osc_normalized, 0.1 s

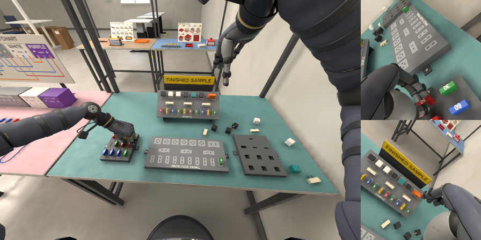R 494 -123 399, 0 0 -100, 100 0 0, 96, tips 15 -12 123, 21 106 124, 4 106 125, -13 107 122, -28 104 102. L 477 258 46, 0 0 -100, 6 100 0, 5, tips 15 -37 124, 24 -58 125, 6 -57 125, -10 -40 64, -21 -39 58. Base. Head 0 45. Camera 132 0 556, 71 0 -71, 0 -100 0

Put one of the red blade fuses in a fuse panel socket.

[0.000, 0.000, 0.000, 0.000, 0.000, 0.000, -1.00, 0.000, 0.000, 0.000, 0.000, 0.000, 0.000, 0.000, 0.000, 0.000, 0.000, 0.000, 0.000, 0.000, 0.000, 0.000, 0.000, 0.000, 0.000, 0.000, 0.000, 0.000, 1.00, 0.000, 0.000, 0.000, 0.000, 0.000, 0.000, 0.003, 0.006, 0.000, 0.000, 0.000, -0.008, 0.000, 0.000, 0.000, 0.000, 0.000, 0.000, 0.000, 0.000]
